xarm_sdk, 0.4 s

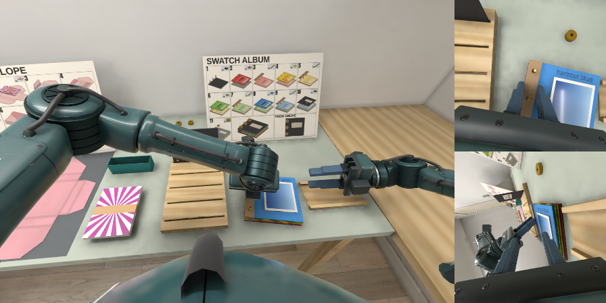R 395 -262 82, 18 95 -25, -5 -24 -97, 42. L 412 -98 40, 42 -7 -91, -18 -98 0, 23. Base. Head -5 45. Camera 110 -7 490, 70 -6 -71, -8 -100 0
right.set_servo_cartesian([395.2, -261.8, 82.4, -104.3, 0.3, -10.8])
right.set_gripper_position(323)
left.set_servo_cartesian([412.3, -97.6, 39.7, -179.8, -24.9, -10.3])
left.set_gripper_position(176)
base.move(0.0, 0.0, 0.0)
head.move(-4.9, 45.0)

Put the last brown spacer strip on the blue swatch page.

right.set_servo_cartesian([395.1, -261.6, 82.2, -104.3, 0.3, -10.8])
left.set_servo_cartesian([412.3, -97.6, 39.7, -179.7, -25.0, -10.3])
left.set_gripper_position(291)
head.move(-4.8, 45.0)
